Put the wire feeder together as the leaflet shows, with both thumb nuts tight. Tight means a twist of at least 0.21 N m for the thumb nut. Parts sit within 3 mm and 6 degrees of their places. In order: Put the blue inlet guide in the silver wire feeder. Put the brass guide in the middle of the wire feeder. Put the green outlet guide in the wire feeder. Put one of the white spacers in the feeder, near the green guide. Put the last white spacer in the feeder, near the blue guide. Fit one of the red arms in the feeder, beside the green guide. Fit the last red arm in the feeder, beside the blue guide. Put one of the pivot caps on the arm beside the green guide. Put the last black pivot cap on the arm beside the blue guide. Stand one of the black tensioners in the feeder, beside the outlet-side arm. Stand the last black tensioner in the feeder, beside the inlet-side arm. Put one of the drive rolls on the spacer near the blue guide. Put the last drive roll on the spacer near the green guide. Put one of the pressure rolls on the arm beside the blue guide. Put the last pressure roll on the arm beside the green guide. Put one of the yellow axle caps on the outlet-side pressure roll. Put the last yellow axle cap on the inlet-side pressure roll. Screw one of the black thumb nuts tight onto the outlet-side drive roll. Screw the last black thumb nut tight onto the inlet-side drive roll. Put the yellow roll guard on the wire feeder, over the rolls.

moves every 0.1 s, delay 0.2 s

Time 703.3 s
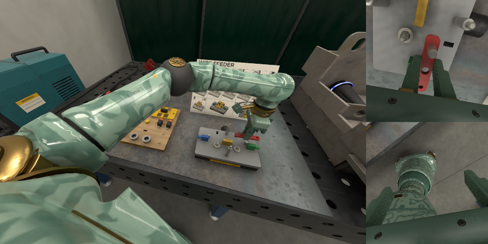C543 R576542255501600499582499443110e618504200 L565598332497600500524501597019e496533327 E535544

hold
L498504498
L498509497e500501500
L498510498
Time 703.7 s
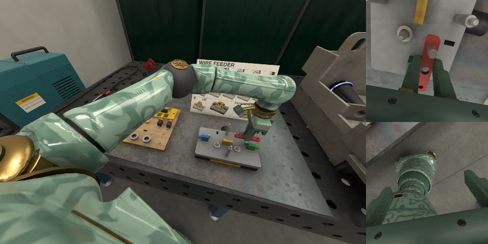C543 R576541255500600499582499443110e619504200 L566599332497600501524500597019e496533327 E535544

L499509499
L500508499
L500505500
L500503500
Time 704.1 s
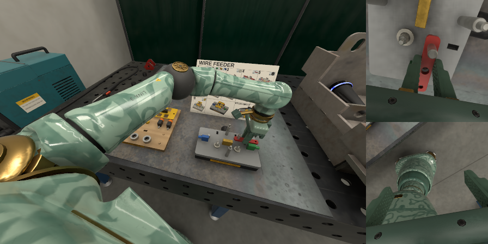C543 R576542255500600499582499443110e619504200 L566604331497600500524500597019e496535327 E535544

L499503500
hold
hold
hold
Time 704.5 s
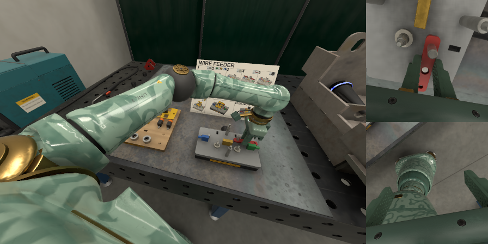C543 R576542255500600499582499443110e619504200 L566606331497600501524500597019e496536327 E535544

L500501499
L500503499
L500504500
L500504500
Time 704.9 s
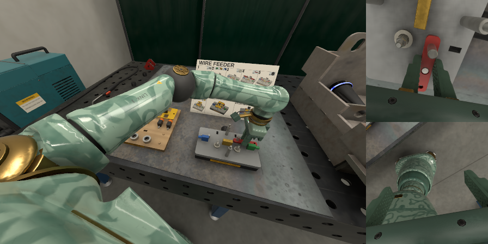C543 R576542255500600499582499443110e619504200 L566607331497600501524500597019e496537327 E535544

hold
hold
hold
L499502500
L499503500
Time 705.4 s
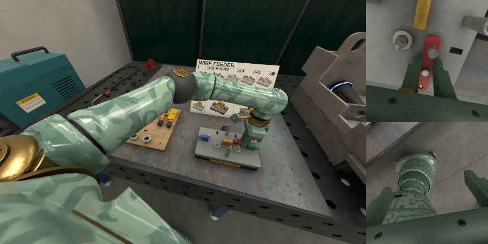C543 R576542255500600499582499443110e619504200 L566608331497600500524500597019e497538327 E535544

L500502500
hold
hold
L500501500500500500510
L500500500500500500507
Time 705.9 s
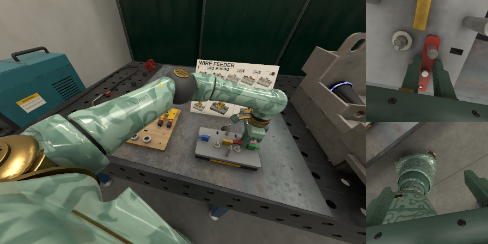C543 R576542255501600499582499443110e619504200 L566609331497600501524500597019e497538327 E535544

hold
L499497499
L499493499
L499488500
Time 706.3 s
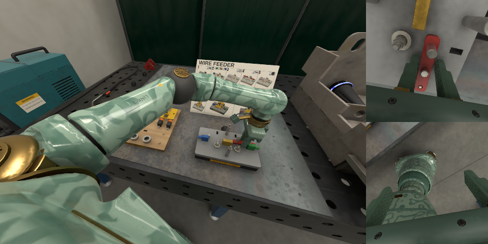C543 R576542255500600499582499443110e619504200 L566609331497600501524500597026e497538327 E535544

L500483500
L499480500
L494476502500496501500
L487472507500491500508
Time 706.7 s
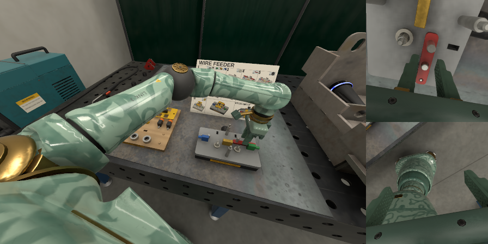C543 R576542255500600499582499443110e619504200 L566603331497600501524500597026e496536327 E535544

L474473514501484500500
L463477520501477500500
L456487524500472500500e460480517
L453497525500470500500e457484515
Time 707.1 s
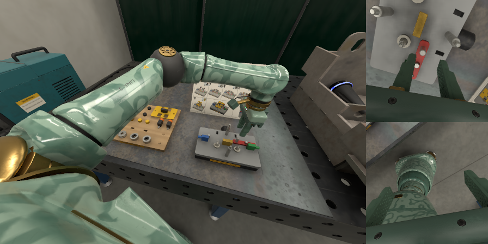C543 R576542255500600499582499443110e619504200 L558592336497600501506499600034e489528331 E535544

L452502526501469500500
L452504526501469500500
L452506526500470500500
L453506526500470500500
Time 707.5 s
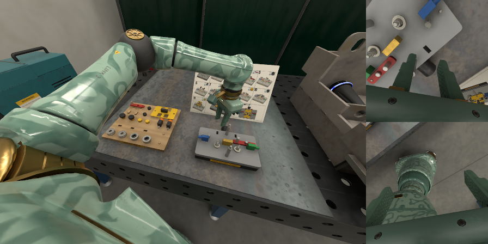C543 R576542255500600499582499443110e619504200 L538590347497600501461498592034e471520338 E535544

L453505525500470500500
L453505525501470500500
L453505525501469500500
L453505525501470500500
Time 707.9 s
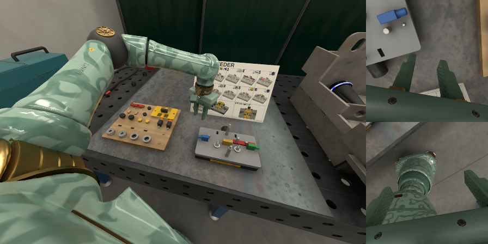C543 R576542255500600499582499443110e619504200 L517593359498600500424498565034e452519341 E535544

L453505526500470500500e464507497
L453505526500470500500e466511495
L453505525501470500500e469511495
L453505525501470500500e472511494
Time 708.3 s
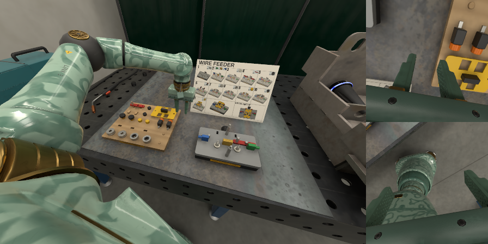C543 R576542255500600499582499443110e619504200 L496595370499600500403499523034e435521340 E535544

L453505525501470500500e474510493
L453506525501470500500
L454506526500470500500
L454505526500470500500e486510495
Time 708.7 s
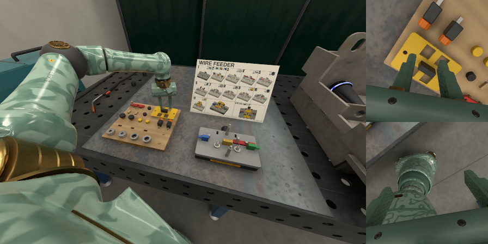C543 R576542255500600499582499443110e619504200 L475598382499600500403499477034e422526337 E535544

L453505525501470500500e487512496
L453505525501470500500e492509498
L454505526501470500500e498506500
L454505525501470500500e501508502
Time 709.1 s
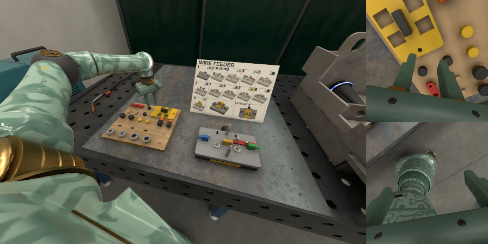C543 R576542255500600499582499443110e619504200 L455600393500600500424500435034e415530335 E535544

L456504524501472500500e506508505
L459504523500474500500e513510506
L469503518501480500500
L480502511501487501500
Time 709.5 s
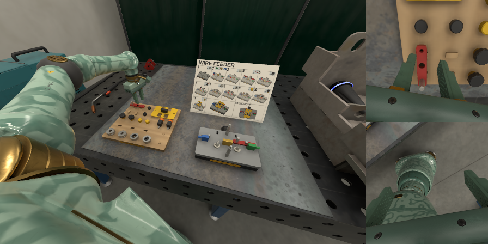C543 R576542255500600499582499443110e619504200 L435602405500600500460500409034e416533335 E535544

L491500506501493501500
hold
hold
hold
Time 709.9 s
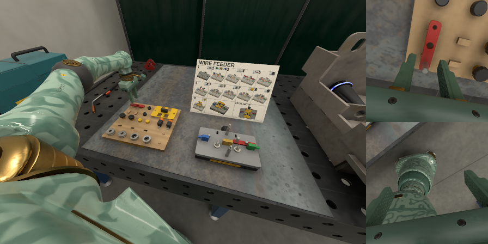C543 R576542255500600499582499443110e619504200 L427603409500600500477500403034e421537337 E535544

L500505499500501500500
L499511497
L499515498
L500518499
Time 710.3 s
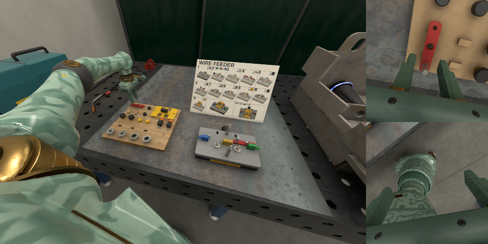C543 R576542255500600499582499443110e619504200 L427605409500600500476500403034e421537337 E535544

L501517500
L500513500
L500506500
hold
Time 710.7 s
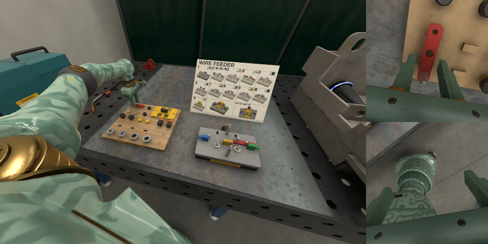C543 R576542255500600499582499443110e619504200 L427613408500600500476500403034e422541338 E535544

hold
L500500499500500500476
hold
hold
L499499500
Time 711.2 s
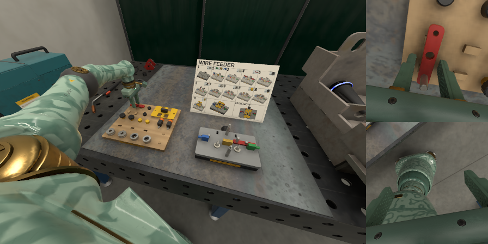C543 R576542255500600499582499443110e619504200 L427614408500600500476500403032e422542338 E535544

hold
hold
hold
L500493499
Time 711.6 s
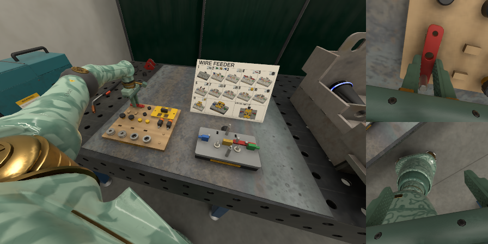C543 R576542255500600499582499443110e619504200 L427614408500600500476500403019e422542338 E535544

L501486499500501500500
L507481495500506500500
L516481489500513500500
L528487481500524500500
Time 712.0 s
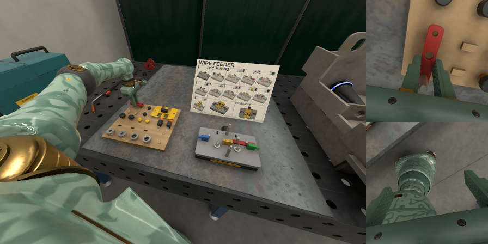C543 R576542255500600499582499443110e619504200 L427610408500600500474500403019e421540337 E535544

L539493474500533499500e483490492
L544496471499537499500e489491493
L546497470499538500500
L546497470499539500500
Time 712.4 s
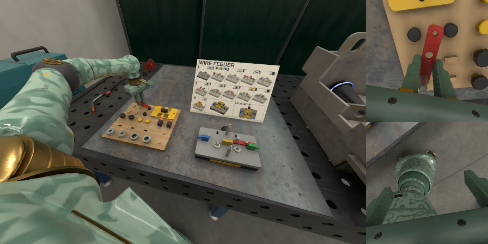C543 R576542255500600499582499443110e619504200 L441605399500600501438501421019e413535334 E535544

L546496470499539500500
L546496470499539500500
L546496470499539500500
L546497470499539499500
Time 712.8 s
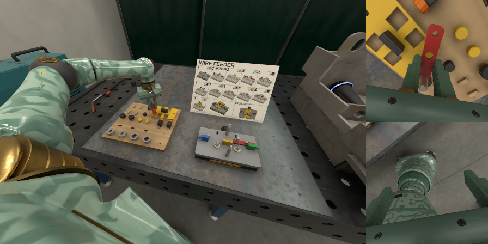C543 R576542255500600499582499443110e619504200 L461604386500600501405500469019e412534333 E535544

L546497470499539499500
L546496470499538500500e522495509
L546496470500538500500e527494510
L546496470500539500500
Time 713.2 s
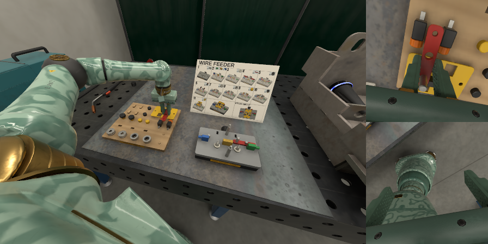C543 R576542255501600499582499443110e619504200 L479603375500600500402500521019e418533336 E535544

L545497470499539500500
L545496470499538499500
L545496471500538499500
L545496471500538500500
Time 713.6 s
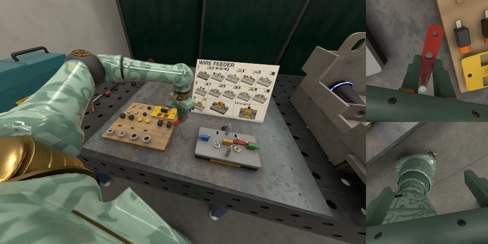C543 R576542255501600499582499443110e619504200 L502601360500600500436500577019e431531340 E535544

L545496470500538500500
L544497471500536499500
L540498474500533499500
L529501480500525500500
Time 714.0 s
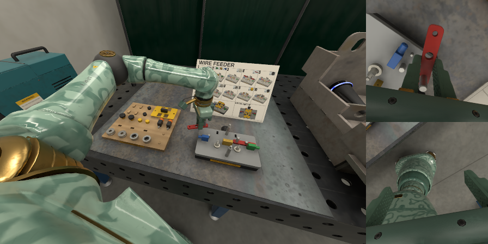C543 R576542255501600499582499443110e619504200 L522599346500600500490500599019e448532343 E535544

L519503488500516500500
L509503494500508499500
hold
hold
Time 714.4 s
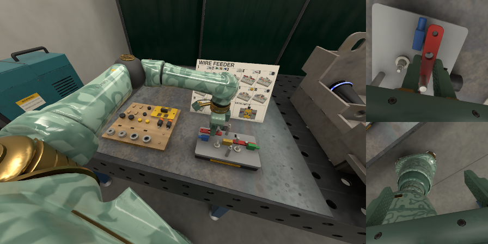C543 R576542255500600499582499443110e619504200 L533600339500600500523500597019e461535342 E535544

hold
L500506500
L500511501
L499510501
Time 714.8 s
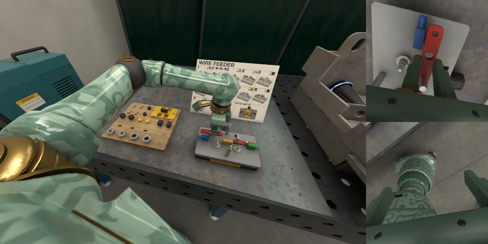C543 R576542255500600499582499443110e619504200 L533601339501600500524500597019e461535342 E535544

L499507500
L500506499
L500506499
L500506500
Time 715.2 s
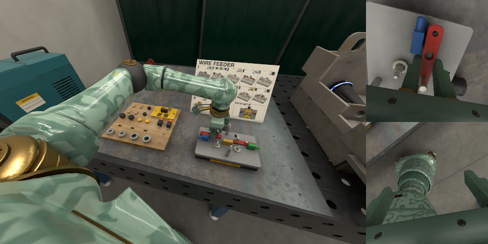C543 R576542255500600499582499443110e619504200 L533605339501600500524500597019e461538342 E535544

L500506500
L500506500
L500505500
L500503500
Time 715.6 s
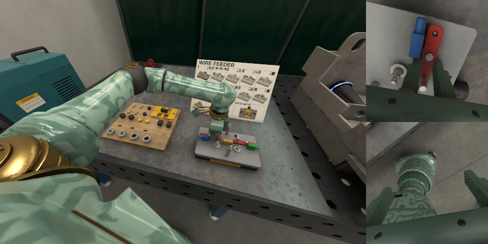C543 R576542255500600499582499443110e619504200 L533608339501600500524500597019e462540342 E535544

hold
hold
L500501500500500500510
L500500500500500500507
hold
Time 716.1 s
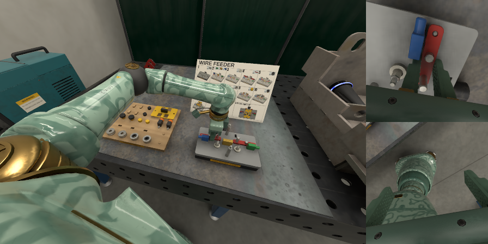C543 R576542255500600499582499443110e619504200 L534609339501600500524500597019e462540342 E535544

L499498499
L499493499
L500488499
L500480500
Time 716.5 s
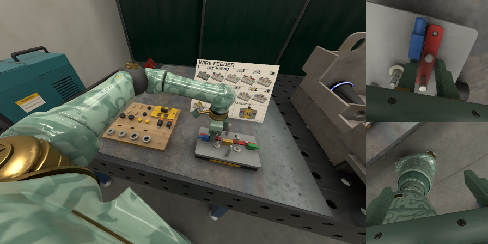C543 R576542255500600499582499443110e619504200 L533608339501600500524500597026e462540342 E535544

L495476502500502500510
L479482511500508500500
L462492520500513500500
L453500525500516500500
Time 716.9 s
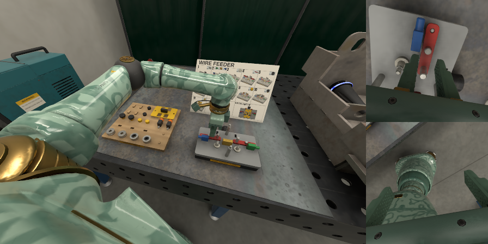C543 R576542255500600499582499443110e619504200 L531600340501600500527500596026e460536342 E535544

L451504526500518501500
L451506526500518501500
L452506526500518501500
L451506526500518501500
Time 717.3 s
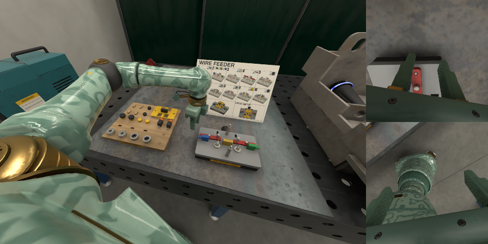C543 R576542255500600499582499443110e619504200 L512600351501600500550499587036e442538342 E535544

L451506527500518500500
L451506527500518500500e466502488
L451506526500518501500
L451506526500518501500
